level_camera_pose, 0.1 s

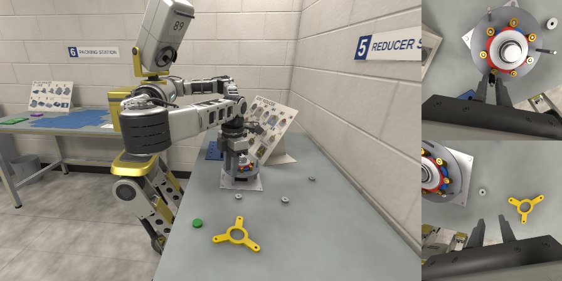R 67 337 576, 0 100 0, 41 0 -91, 31. L 102 393 807, 0 100 0, -77 0 -63, 18. Base. Camera 485, 0 38 93, 100 -1 0
R517584394500600500541500409031 L526598452500600500423500437018 B500500500

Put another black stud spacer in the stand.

R517585403500600500536500407019 L526590453500600500422500437018
